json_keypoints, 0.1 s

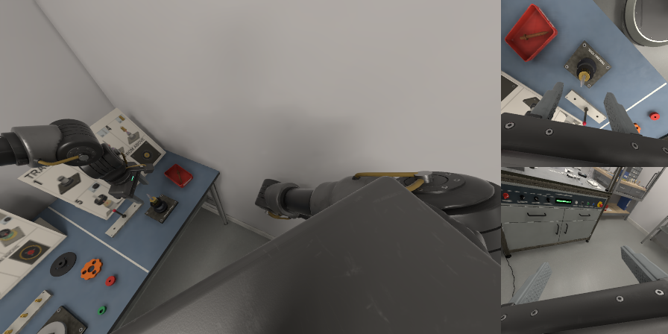R -136 -357 78, -93 4 -36, -16 84 51, 110. L 560 186 181, 10 -1 -100, -91 41 -9, 65. Camera 115 -35 733, 52 -27 -81, -46 -89 0
{"right": {"points": [-24.0, -362.0, 120.4, -125.8, -411.5, 44.3, -146.2, -301.9, 111.2]}, "left": {"points": [548.1, 187.2, 300.8, 521.4, 203.3, 177.3, 598.5, 168.5, 185.4]}}

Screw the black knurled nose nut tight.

{"right": {"points": [-24.1, -361.7, 120.9, -125.8, -411.2, 44.7, -146.3, -301.6, 111.5]}, "left": {"points": [516.6, 192.3, 315.2, 508.5, 205.6, 188.9, 583.6, 171.2, 209.0]}}
